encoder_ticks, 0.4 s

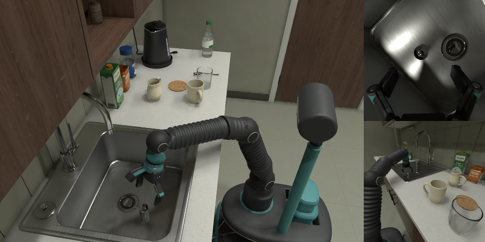R joints -38 18 62 4 84 -14, 523 384 119, 16 21 -96, 79 -61 0, 96. Torso joints 138. Camera 288 1035 1024, 13 -76 -63, -99 -17 0
1614,2256,2756,2093,3009,1886,96,138

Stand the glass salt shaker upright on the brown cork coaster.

1619,2246,2785,2132,2958,1788,96,138
